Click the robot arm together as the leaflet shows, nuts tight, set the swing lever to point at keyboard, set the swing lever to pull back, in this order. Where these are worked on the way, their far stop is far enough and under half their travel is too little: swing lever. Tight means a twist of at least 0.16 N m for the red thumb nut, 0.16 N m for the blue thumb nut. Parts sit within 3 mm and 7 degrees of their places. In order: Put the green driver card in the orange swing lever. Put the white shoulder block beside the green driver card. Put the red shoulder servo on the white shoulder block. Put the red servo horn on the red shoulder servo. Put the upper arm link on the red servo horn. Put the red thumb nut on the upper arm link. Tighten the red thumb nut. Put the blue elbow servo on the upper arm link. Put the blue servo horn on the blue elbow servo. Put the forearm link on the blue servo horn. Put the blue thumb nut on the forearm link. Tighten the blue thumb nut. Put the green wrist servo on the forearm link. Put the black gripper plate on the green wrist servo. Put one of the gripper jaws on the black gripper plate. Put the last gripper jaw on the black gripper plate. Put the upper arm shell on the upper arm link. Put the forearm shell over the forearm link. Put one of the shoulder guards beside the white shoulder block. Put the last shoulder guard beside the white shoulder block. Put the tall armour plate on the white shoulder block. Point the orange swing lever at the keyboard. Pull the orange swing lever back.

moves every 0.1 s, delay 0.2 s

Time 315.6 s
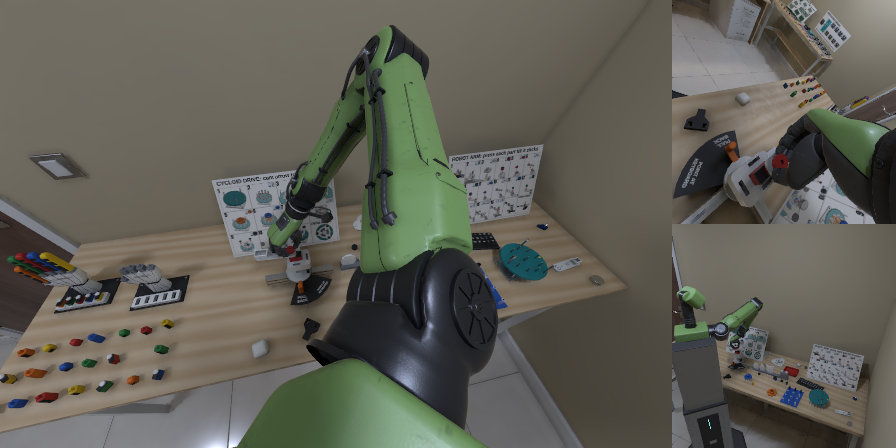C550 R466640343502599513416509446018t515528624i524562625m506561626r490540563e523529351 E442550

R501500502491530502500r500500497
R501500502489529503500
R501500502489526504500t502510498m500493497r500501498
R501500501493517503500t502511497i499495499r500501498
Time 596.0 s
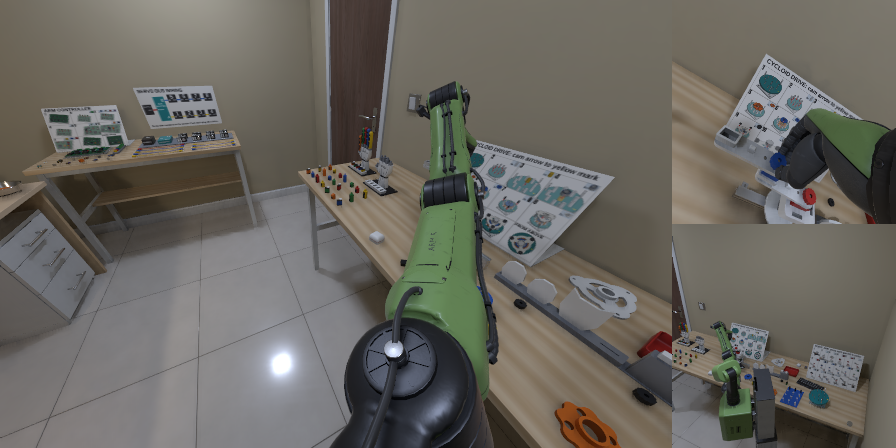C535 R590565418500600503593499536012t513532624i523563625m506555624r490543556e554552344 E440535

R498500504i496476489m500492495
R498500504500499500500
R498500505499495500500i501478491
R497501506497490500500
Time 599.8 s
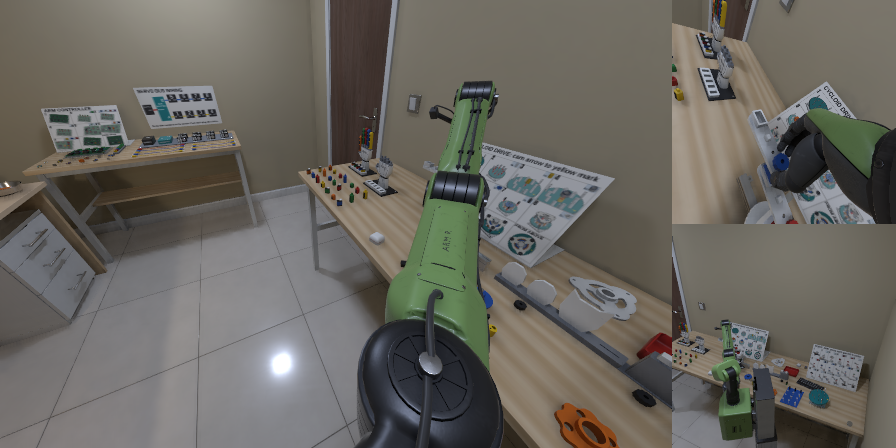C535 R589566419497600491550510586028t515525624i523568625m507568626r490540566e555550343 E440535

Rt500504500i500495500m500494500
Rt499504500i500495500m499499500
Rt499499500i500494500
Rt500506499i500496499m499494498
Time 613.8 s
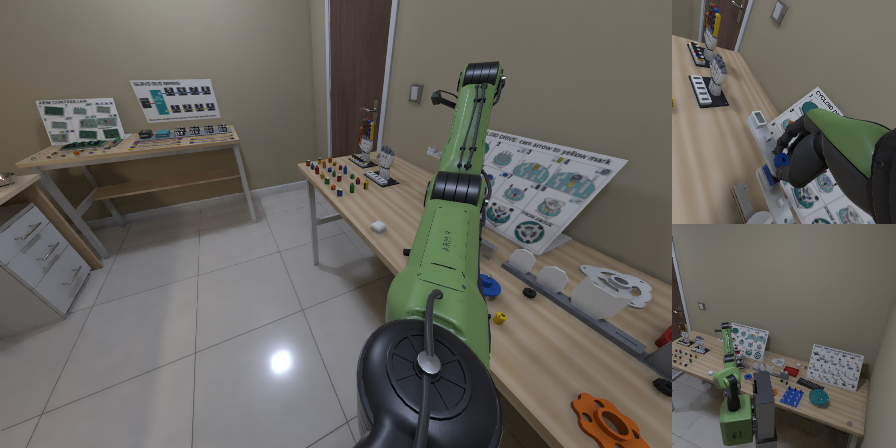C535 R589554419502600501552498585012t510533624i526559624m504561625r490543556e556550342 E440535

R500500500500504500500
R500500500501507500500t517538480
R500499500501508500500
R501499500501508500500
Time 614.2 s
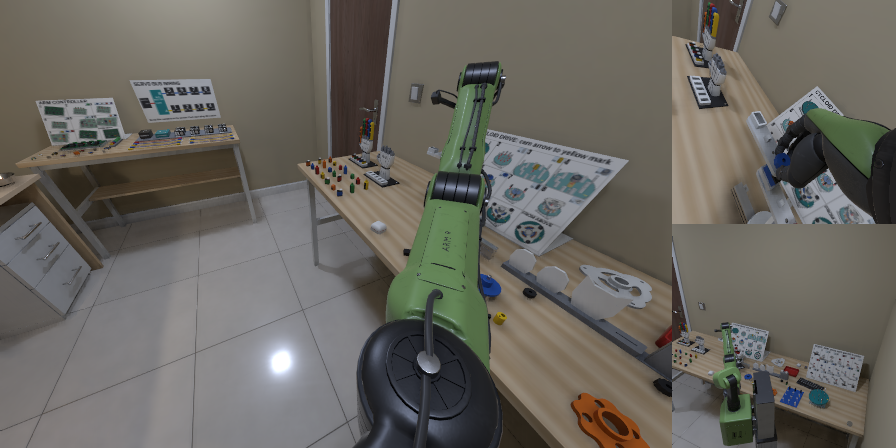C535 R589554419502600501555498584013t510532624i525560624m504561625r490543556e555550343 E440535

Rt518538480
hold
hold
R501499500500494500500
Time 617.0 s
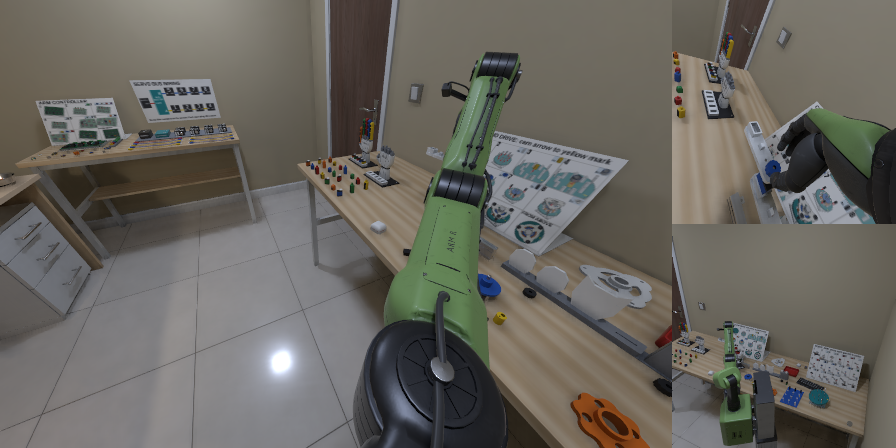C535 R589545419500599513541488590034t515522625i524571625m506571625r490540566e556549342 E440535

hold
hold
R499499500
hold
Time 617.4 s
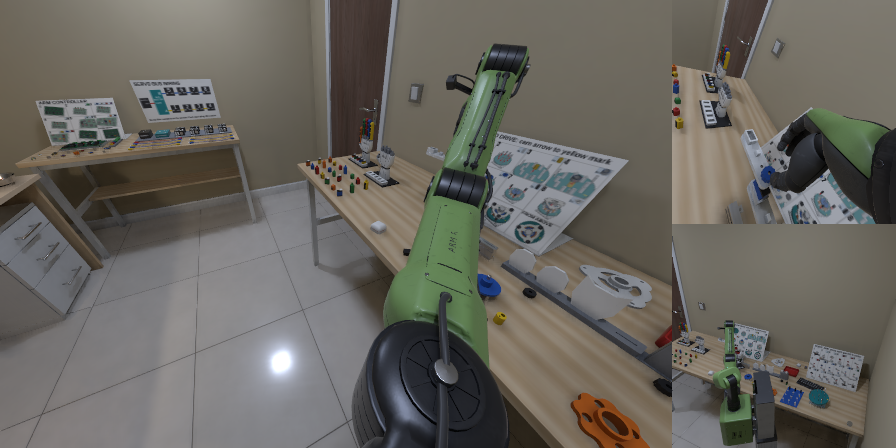C535 R589544419500599516542486590034t515522625i524571625m506571625r490540566e555549342 E440535

Rt500499500i500502501m500499500
R500500500t500492501i499510502m499492496
Rt499480501i496522501m499476477
Rt500471499i496529498m500476462
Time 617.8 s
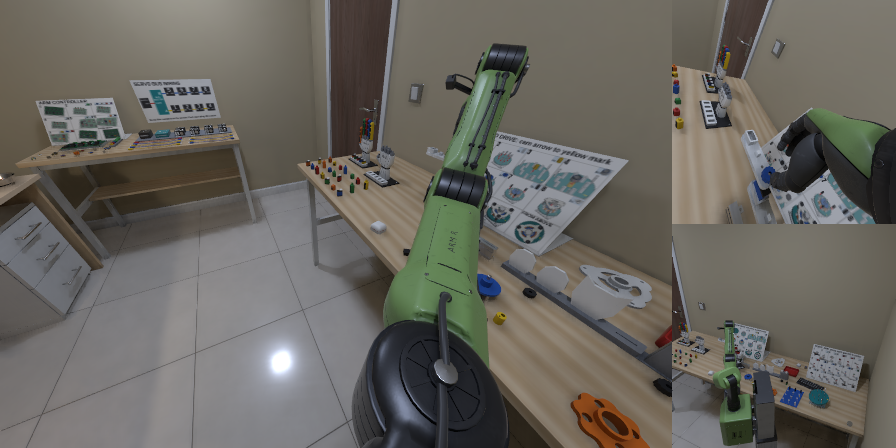C535 R589543419500599516542486590036t515520625i523575627m506568624r490540566e555549342 E440535

Rt500474497i494523496m501486462
Ri495512497m501496477
Rm500498491
Rm500499494
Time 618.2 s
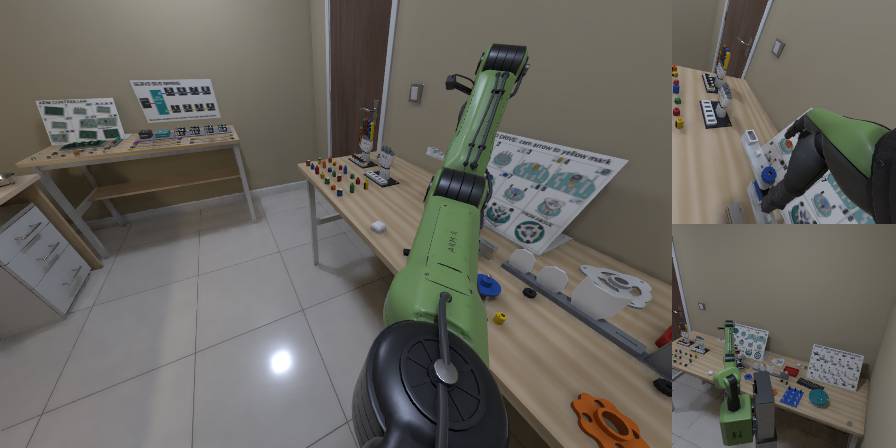C535 R589544419500599516542486590070t515490623i517605624m506544580r490540566e555549342 E440535

hold
hold
hold
hold
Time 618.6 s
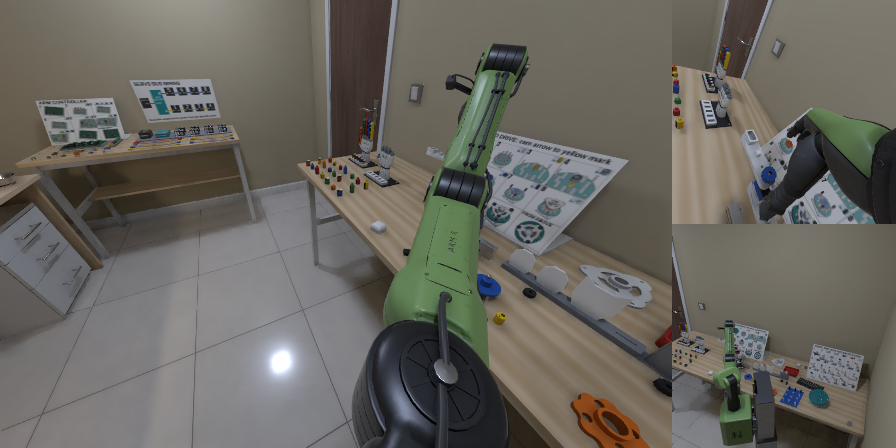C535 R589544419500599516542486590072t515488623i515606624m506543574r490540566e555549342 E440535

hold
R500496500e500497500
R500491500e500492500
R500489500e500490500
R500493499
hold
R500500500
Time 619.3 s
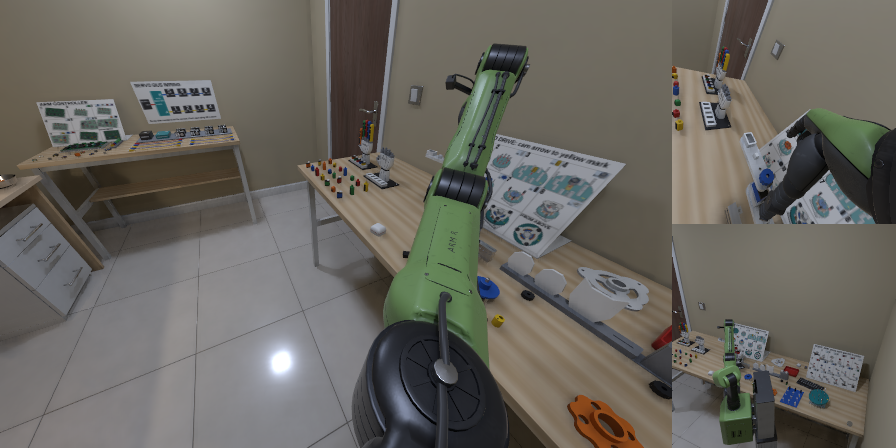C535 R589544419500599516542486590072t515488623i515606624m506543574r490540566e555549342 E440535

hold
hold
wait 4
B501500499
B505500495
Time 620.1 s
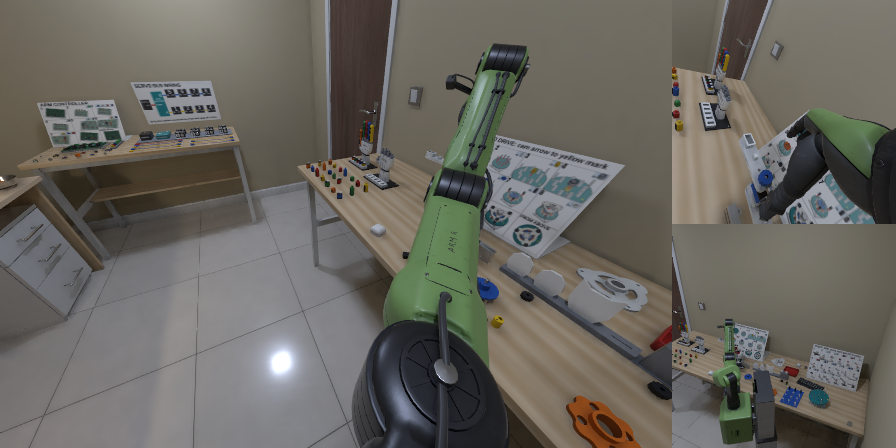C535 R589543419500599516542486590072t515488623i515606624m506543574r490540566e555549342 E440535

B512500488
B520500479
R499500500 B527499468
B533498458
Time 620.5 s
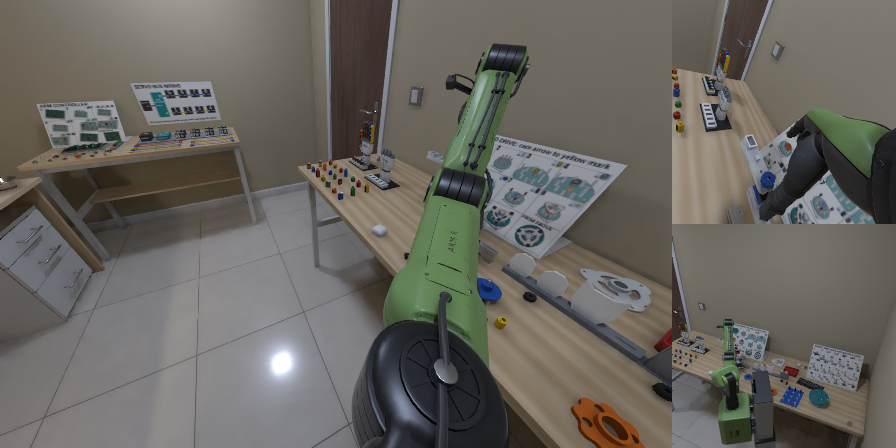C535 R589543419500599516542486590072t515488623i515606624m506543574r490540566e555549343 E440535

R502500499 B539497451
B545497447
B551496444
B556495439
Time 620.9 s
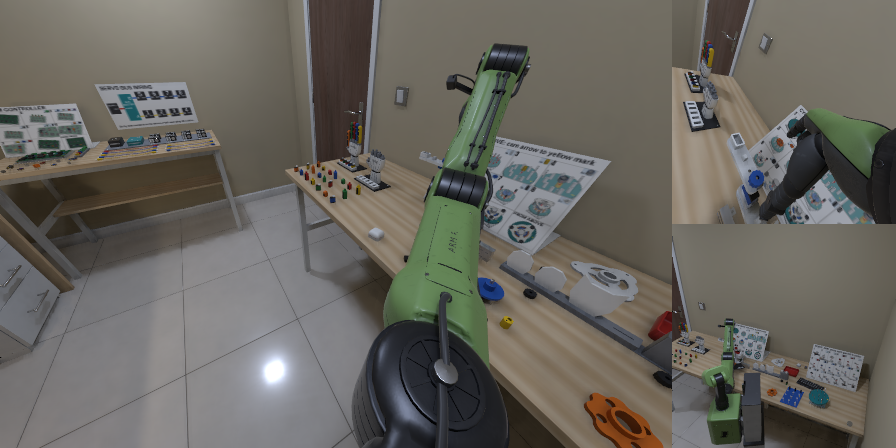C535 R590543418500599516542486590072t515488623i515606624m506543574r490540566e555549343 E440535

R500500500 B561495436
B565494435
B568494433
B571493432
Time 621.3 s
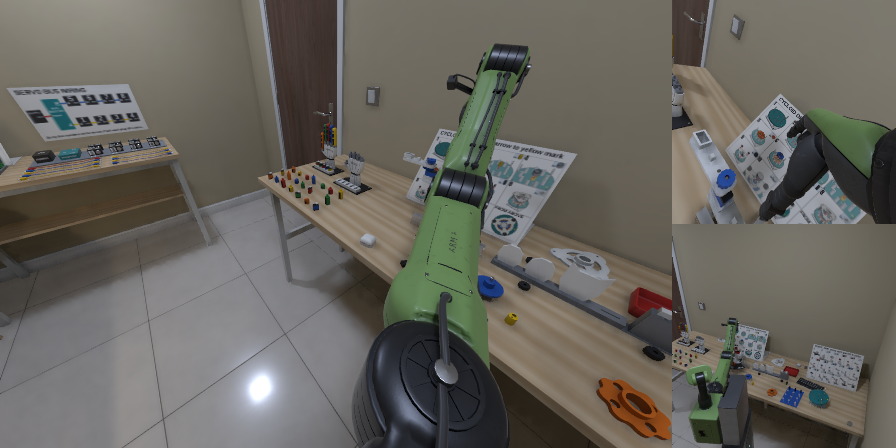C535 R590543418500599516542486590072t515488623i515606624m506543574r490540566e555549343 E440535

R501500500 B574493431
B576493431
B576493432
B576493432
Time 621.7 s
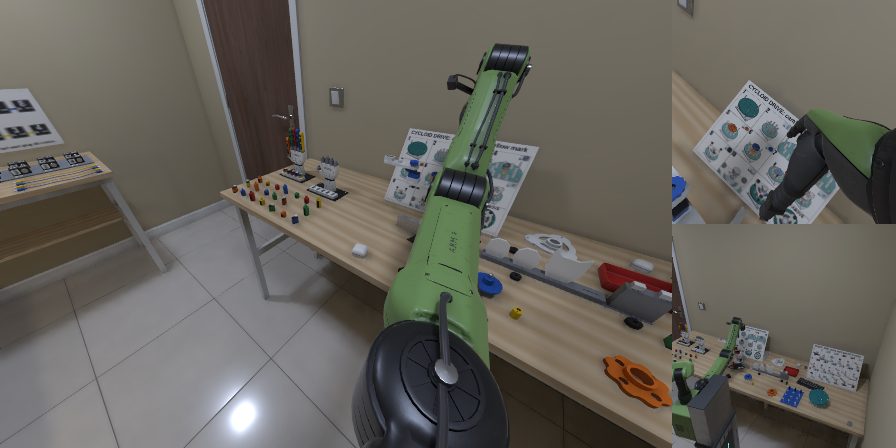C535 R590543418500599516542486590072t515488623i515606624m506543574r490540566e556549342 E440535

R501500500500501500500 B576493432
B575494435
B574494435
B571494437
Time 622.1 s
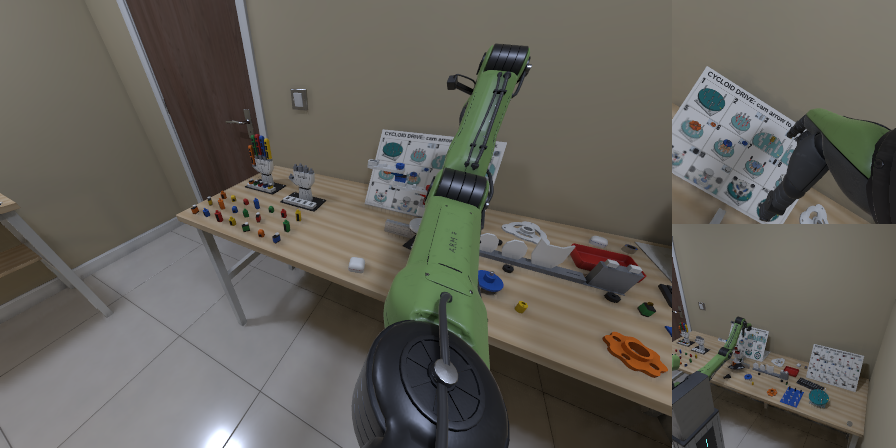C535 R590543418500599516542486589072t515488623i515606624m506543574r490540566e556549342 E440535

B567495439
R501500500 B564495444
B560496448
B556497453
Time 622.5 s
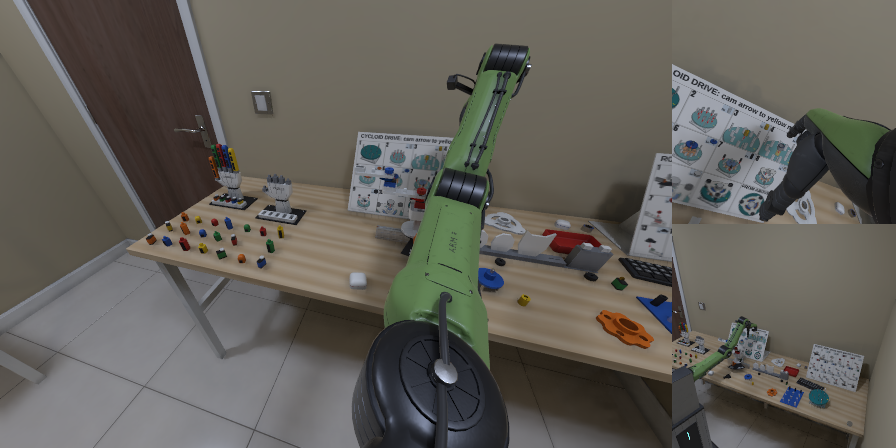C535 R590543418500599516542486589072t515488623i515606624m506543574r490540566e556549342 E440535

B550497459
B545498462
R501499499 B539498469
B533499476
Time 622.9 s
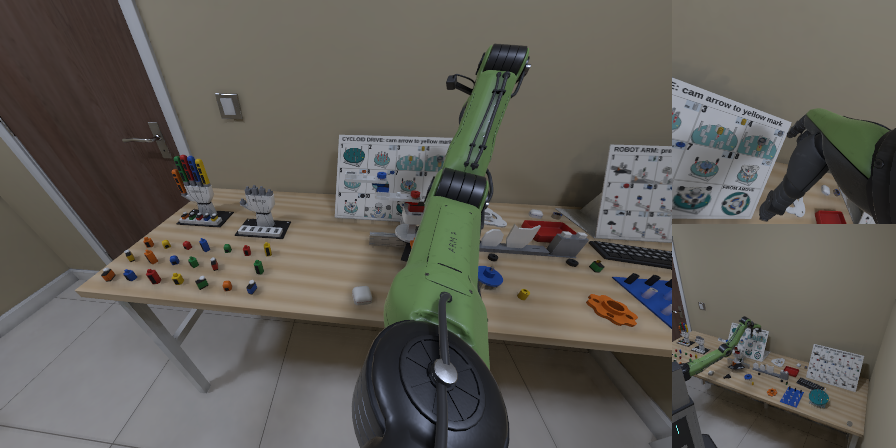C535 R590544418500599516542486589072t515488623i515606624m506543574r490540566e556549342 E440535

R499499500 B526499482
R499500500500499500500 B520499488
B513500492
hold
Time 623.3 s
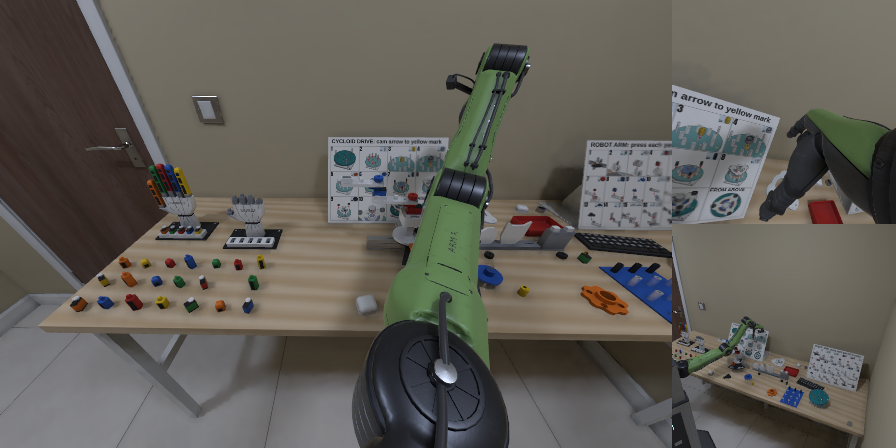C535 R590543419500599516542486590072t515488623i515606624m506543574r490540566e556549342 E440535

B501500496
B499500486
B500500472
R502500499 B500500460
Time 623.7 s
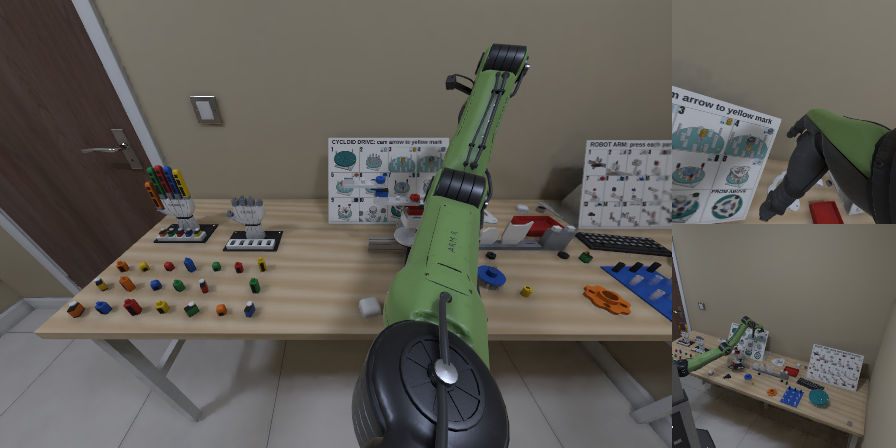C535 R589543419500599516541486590072t515488623i515606624m506543574r490540566e556549342 E440535

B500500451
R501499499 B500500443
R501499499 B500500435
B500500428
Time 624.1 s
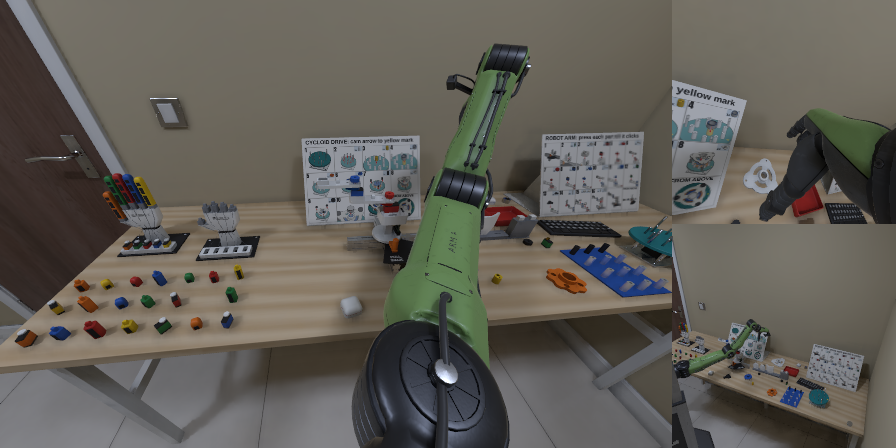C535 R590543418500599516542486590072t515488623i515606624m506543574r490540566e556549342 E440535

B499500424
R501500499500501500500 B499500420
B499500418
B500500417
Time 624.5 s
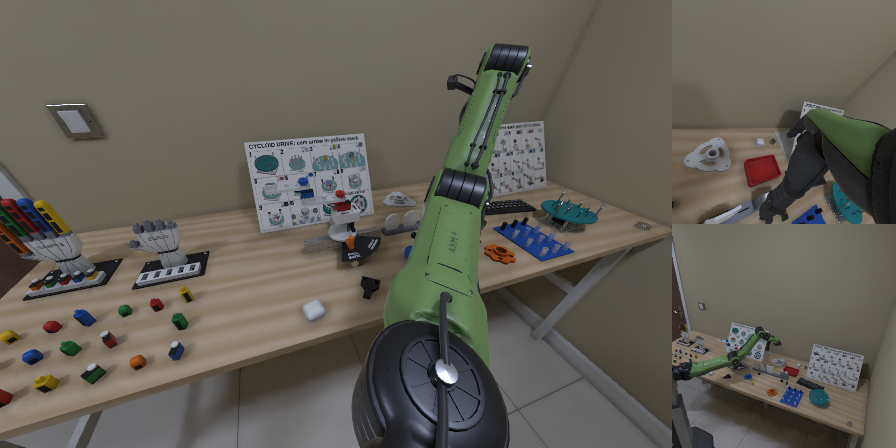C535 R590544418500599516542486590072t515488623i515606624m506543574r490540566e556549342 E440535

B500500419
B499499422
R499499500 B499499427
B499499433
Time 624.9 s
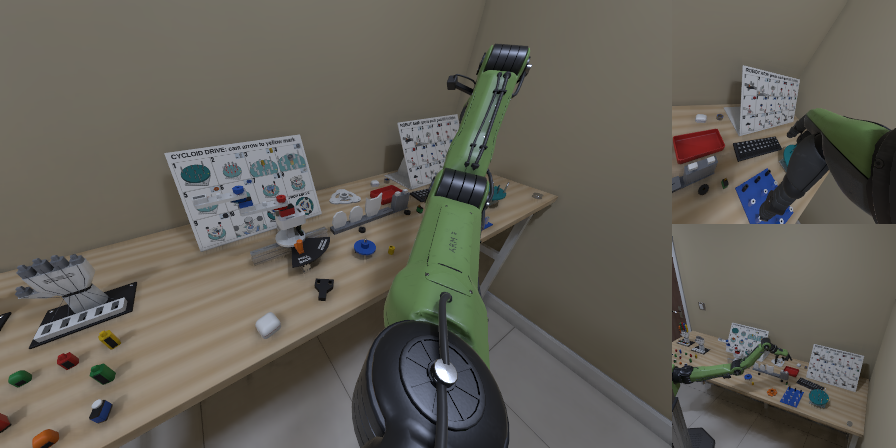C535 R590544418500599516542486589072t515488623i515606624m506543574r490540566e556549342 E440535

R499499500 B499499440
B499499449
R499499500 B500499459
R498499500 B500499469
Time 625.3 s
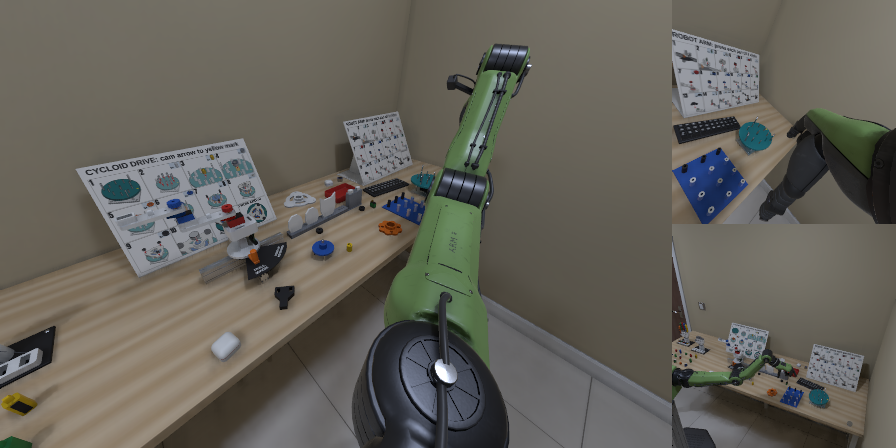C535 R590544418500599516542486589072t515488623i515606624m506543574r490540566e556549342 E440535

B500499481
R498500501 B499499492
R498500501500499500500
hold
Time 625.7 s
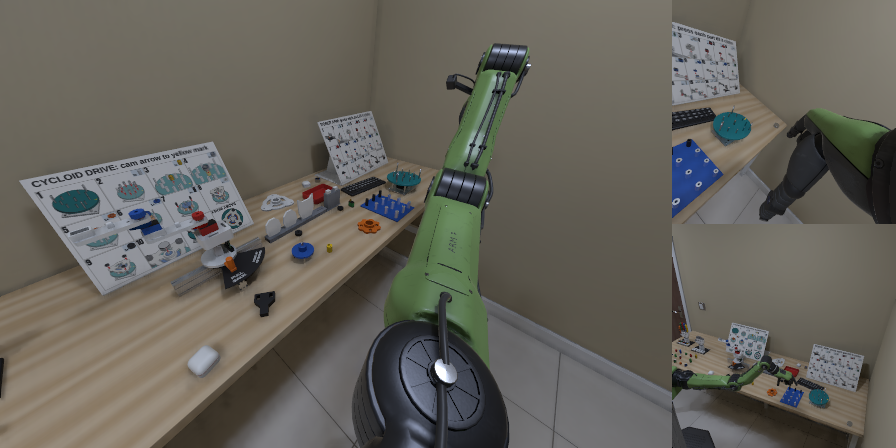C535 R590543419500599516542486589072t515488623i515606624m506543574r490540566e556549342 E440535

hold
hold
B500500500
hold
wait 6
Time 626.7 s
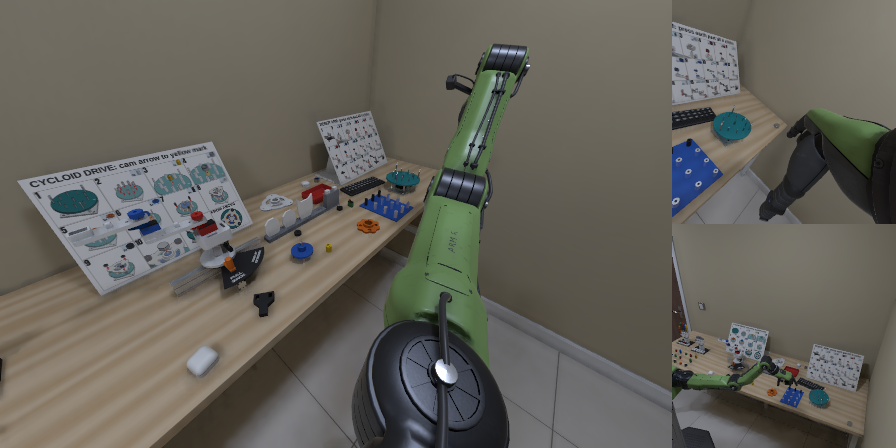C535 R589543419500599516542486590072t515488623i515606624m506543574r490540566e555549342 E440535

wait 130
R486502509500501501500t500513502i499488502
R471505519500503502500t500518502i499483502
R459509527500504502500i500485501
R455512528500504503500t500511500i500490500
R454515527500504503500t500511500i500490500
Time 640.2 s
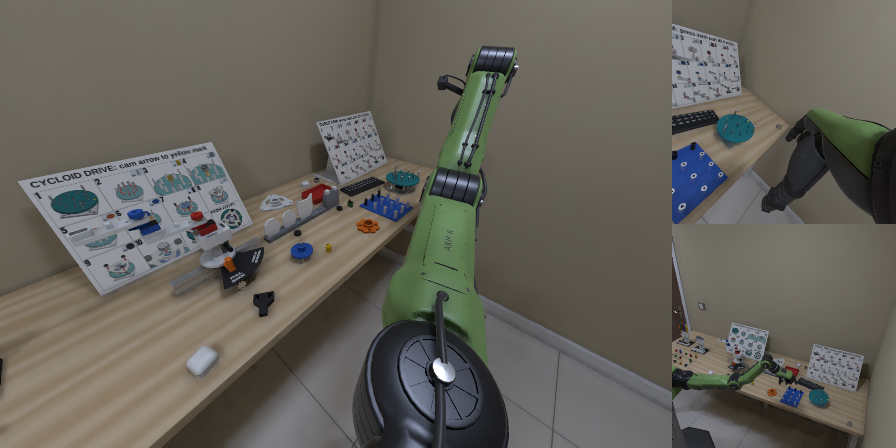C535 R582545424498599516544486589051t515502625i515591626m506543574r490540566e550550345 E440535

R453519525500505503500t500513500i500490500
R454522524500505503500t500511500i500489500
R454526522500505504500t500509500i500487500
R456528520500505504500t500509500i500494500
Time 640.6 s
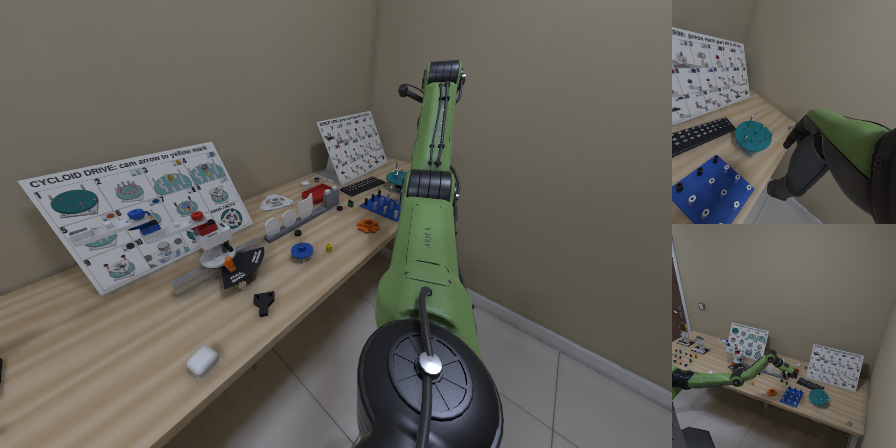C535 R562552435495599516551488586030t515516625i515579626m506543574r490540566e541552348 E440535

R456531518500504504500t500503500i500494500
R458533515499504503500t500504500
R459536513499505503500t501506498i501490498
R461538510499505503500t500502499i500499499
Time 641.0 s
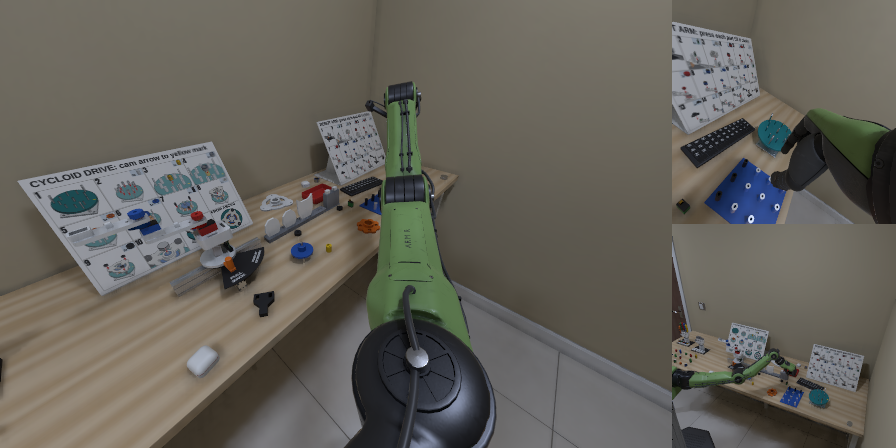C535 R544565443491598516557492582017t515524625i515569626m506543574r490540566e532557350 E440535

R462541508499505503500
R464542506499505503500
R466544504499505503500t500499501
R471541502498505503500
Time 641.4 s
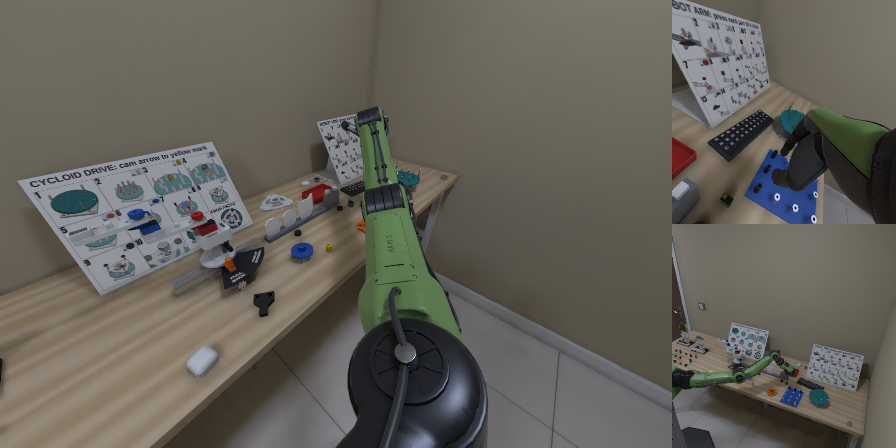C535 R527581447488598515563496578013t515527624i515567625m506543574r490540566e524564351 E440535

R476538500499504503500
R484530499499503501500
R492523499499502500500
R498512500
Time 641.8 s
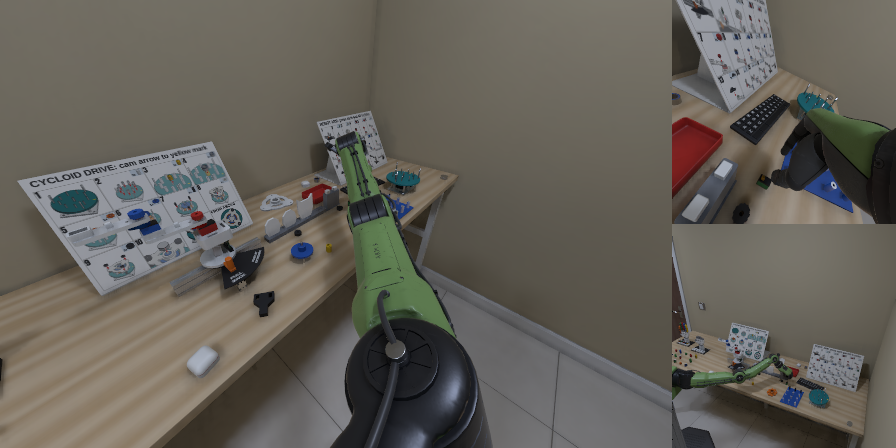C535 R516598447486598514568500573014t515526625i515567625m506543574r490540566e518570351 E440535

hold
hold
hold
hold
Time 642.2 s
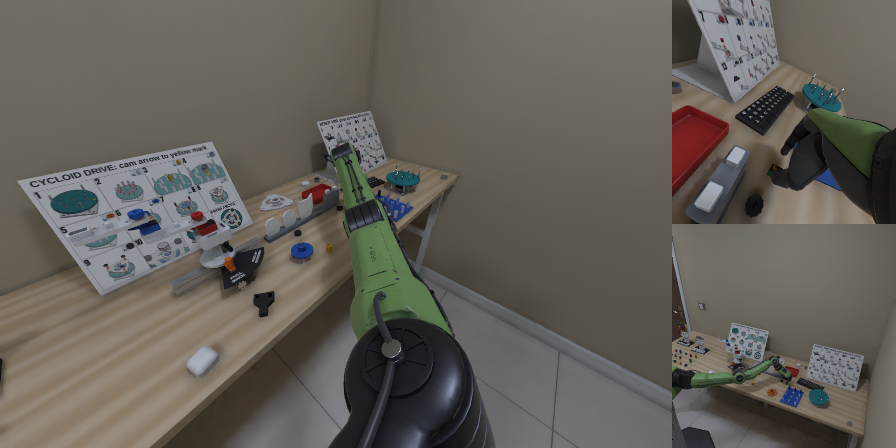C535 R515603447486598513569500572014t515526625i515567625m506543574r490540566e518571351 E440535

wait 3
R500504499
R501509498499501499500
R501512498
R500511499499501499500
R500511499
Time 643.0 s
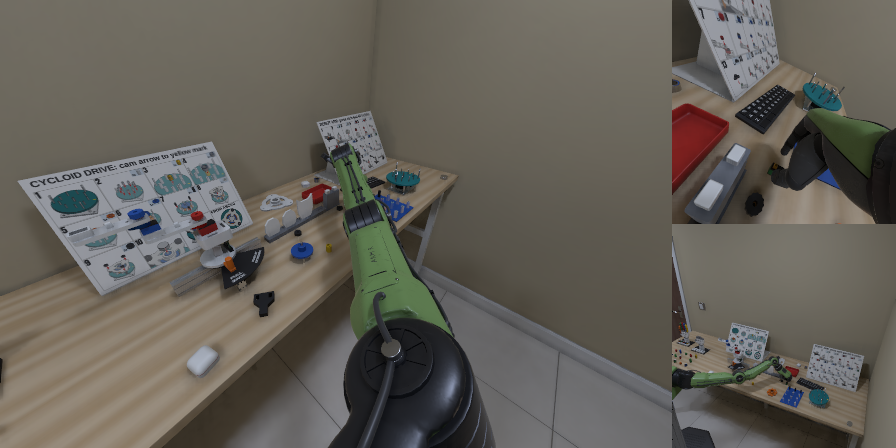C535 R515605447487598513569500572014t515526625i515567625m506543574r490540566e517572350 E440535

R500511499
R500507500
hold
hold
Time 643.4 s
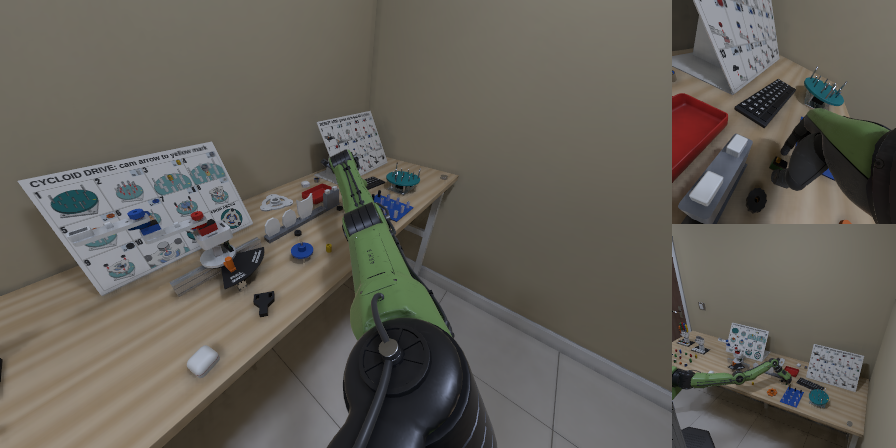C535 R515610447488599512570500571014t515526625i515567625m506543574r490540566e517573350 E440535

Rt500505500i500497501
Rt500506500
Rt500506500i500495500
Rt500505500i501493500
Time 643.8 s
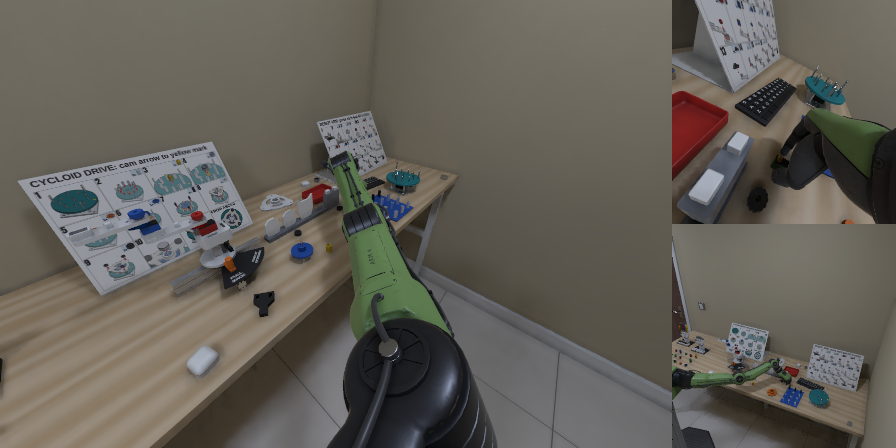C535 R515610447488599512570500571010t515530625i515566626m506543574r490540566e517573350 E440535

Rt500505500i501493500
Rt500505500i501494500
Rt500502499i500497499
Rt500505498i500494498m500500499
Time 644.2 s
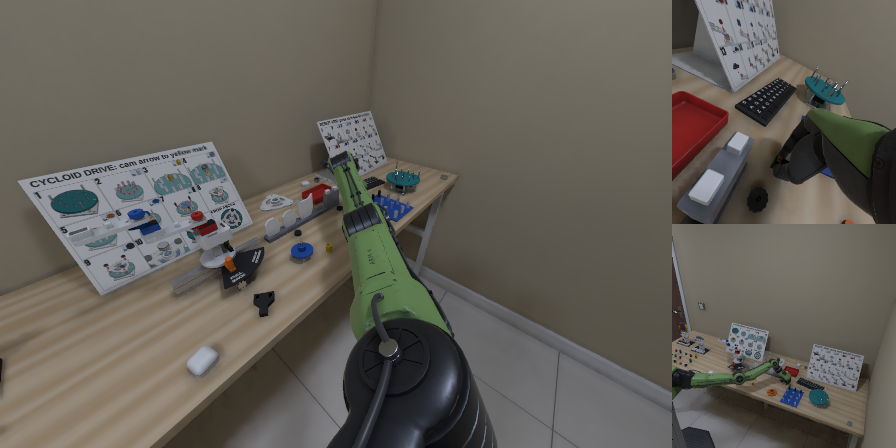C535 R515610447488599512570500571002t515535625i516559626m506543574r490540566e517573350 E440535

Rt501509496i501490496m500500497r500500498
Rt501513496i502488496r500500497
Rm500500497r500500497
Rm500500497r500500497
